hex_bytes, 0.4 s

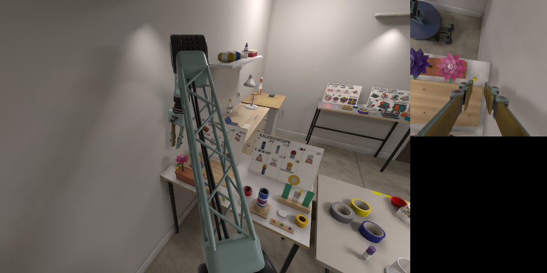R -204 648 991, -17 98 -9, -85 -10 52, 32. Base. Camera 884, 0 51 86, 100 0 0

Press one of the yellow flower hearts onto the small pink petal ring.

7BB7EFA758987EA481D0C800800800
